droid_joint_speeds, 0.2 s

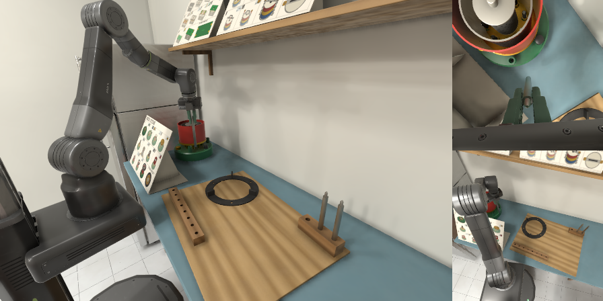R joints -21 34 78 4 58 -24, 590 151 254, 12 11 -99, 69 -72 0, 13. Torso joints 500. Base. Camera -14 -732 520, 63 67 -39, 72 -70 -4

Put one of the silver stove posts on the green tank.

[-0.33, 0.15, -0.22, -0.06, 0.05, 0.36, 0.94, 0.000, 0.000, 0.000, 0.00]
